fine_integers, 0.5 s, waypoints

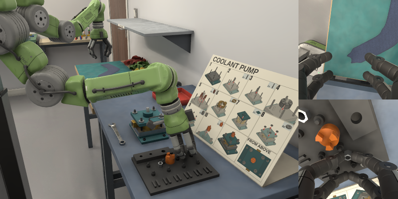R 578 -255 32, 33 -9 -94, 27 96 0, 7, tips 18 -12 145, 18 11 145, -18 6 143, -18 -5 143. L 296 560 170, 0 0 -100, 92 39 0, 55, tips 19 35 146, 18 -36 146, -18 -35 147, -18 35 146. Base. Camera 369 -899 481, 13 92 -38, 99 -14 -1
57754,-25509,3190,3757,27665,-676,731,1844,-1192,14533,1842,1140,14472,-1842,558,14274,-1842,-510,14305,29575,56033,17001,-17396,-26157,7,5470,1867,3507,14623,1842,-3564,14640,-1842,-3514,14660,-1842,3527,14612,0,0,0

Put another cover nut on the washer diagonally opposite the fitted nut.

57821,-25548,4899,3754,27667,-674,0,1844,788,13595,1842,-1620,12985,-1842,-1657,12992,-1842,1694,13016,29562,56028,17006,-17396,-26158,10,5466,1871,3485,14619,1842,-3619,14630,-1842,-3489,14656,-1842,3538,14617,8,-8,-1
